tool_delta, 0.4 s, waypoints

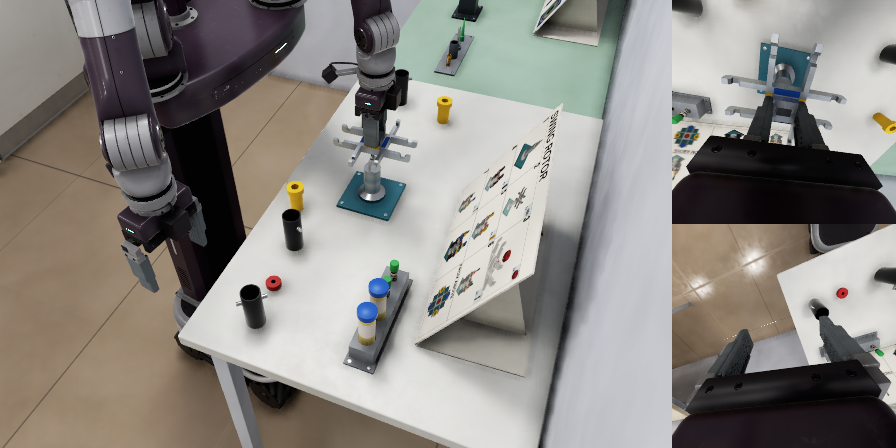R -262 679 577, 0 100 0, 55 0 84, 94. L 57 748 953, 1 100 1, 38 -1 92, 32. Base. Camera 920, -2 73 69, 100 3 0

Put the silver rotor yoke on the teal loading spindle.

R500501500 L503494507501500501469 B500500500
